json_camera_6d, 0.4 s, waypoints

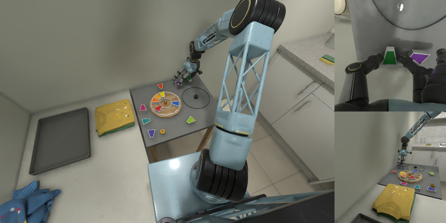R 172 -272 1126, -6 46 89, -87 41 -27, 32, tips 0 -29 175, 30 119 161, 0 26 178, -30 118 162. Camera 824, 0 -56 -83
{"arm": {"position": [0.172, -0.272, 1.126], "rotation": [0.491, 0.788, -0.372, -0.869, 0.412, -0.273], "gripper": 0.032, "thumb": [0.000, -0.029, 0.175], "index": [0.030, 0.119, 0.161], "middle": [0.000, 0.026, 0.178], "ring": [-0.030, 0.118, 0.162]}}

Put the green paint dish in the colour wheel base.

{"arm": {"position": [0.147, -0.261, 1.076], "rotation": [0.330, 0.850, -0.411, -0.943, 0.278, -0.182], "gripper": 0.016, "thumb": [0.000, -0.026, 0.175], "index": [0.030, 0.119, 0.161], "middle": [0.000, 0.021, 0.176], "ring": [-0.030, 0.118, 0.161]}}
